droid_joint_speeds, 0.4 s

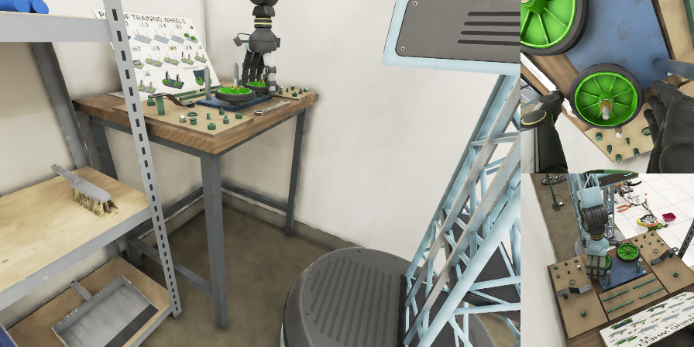R joints 41 41 20 115 -28 29 36, 595 -252 856, 0 0 -100, 79 -61 0, 150, tips 0 -88 175, 30 84 178, 0 85 179, -30 84 178. Torso joints 530. Base. Camera 146 586 1012, 40 -78 -49, -88 -48 3

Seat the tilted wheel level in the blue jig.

[0.01, -0.02, 0.01, 0.00, 0.01, 0.01, -0.01, 0.01, 0.000, 0.000, 0.000, 0.000, 0.000, 0.000, 0.000, 0.000, 0.000, 0.000, 0.000, 0.000, 0.000, 0.000, 0.000, 0.000]
